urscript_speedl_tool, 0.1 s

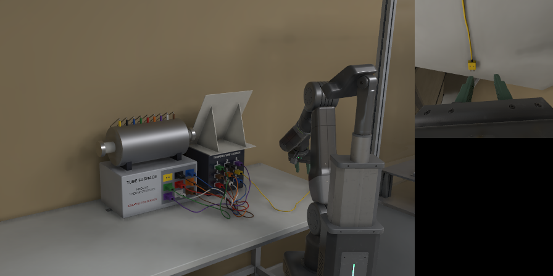R 450 671 1988, 22 87 44, -89 -1 45, 39. Base. Camera 781, 0 25 97, 100 -1 0

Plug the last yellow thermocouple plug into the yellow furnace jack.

speedl(in_tool([-0.023, -0.058, 0.153, 0.18, -0.01, 0.32]), a=5)
rq_move(164)
set_base([0.000, 0.000, 0.00])
